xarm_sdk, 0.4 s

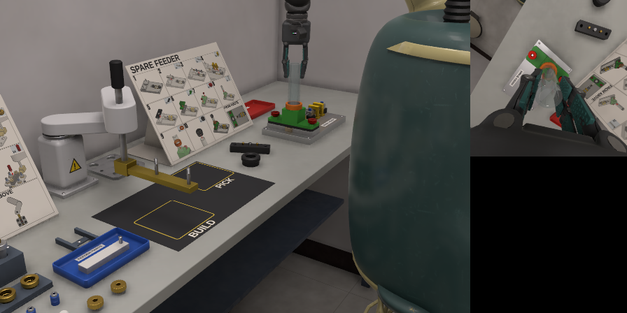R 588 -494 1060, 0 0 -100, 93 38 0, 35. Base. Camera -132 960 1449, 50 -78 -38, -84 -54 0
arm.set_servo_cartesian([588.0, -494.5, 1060.5, 180.0, 0.0, 112.2])
arm.set_gripper_position(265)
base.move(0.0, 0.0, 0.0)

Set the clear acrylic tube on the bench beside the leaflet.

arm.set_servo_cartesian([613.2, -466.8, 1124.8, 179.9, 0.1, 112.2])
arm.set_gripper_position(186)
